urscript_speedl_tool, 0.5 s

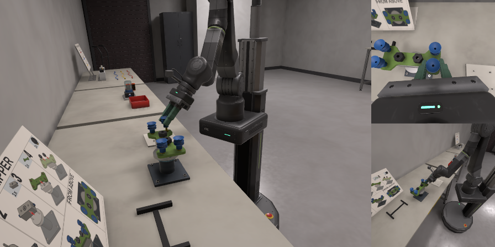R -89 297 829, -60 74 -31, -46 0 89, 31. Base. Camera 1323, -2 35 94, 100 5 0

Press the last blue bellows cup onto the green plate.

speedl(in_tool([-0.023, 0.001, 0.024, 0.00, 0.00, 0.00]), a=5)
rq_move(255)
set_base([0.000, 0.000, 0.000])
